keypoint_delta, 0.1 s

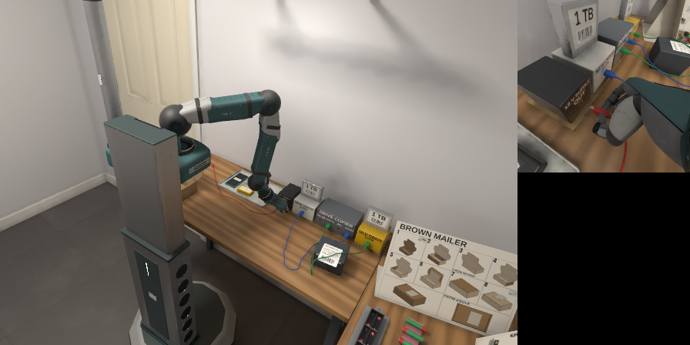R 157 967 1195, 8 84 54, 85 22 -48, 2, tips 18 34 106, 18 57 108, 7 45 63. Base. Camera 1005, 3 54 84, 100 -6 0

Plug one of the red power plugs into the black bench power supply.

R500502500505502497497500502t500502498i501496497m500500500 B500500500
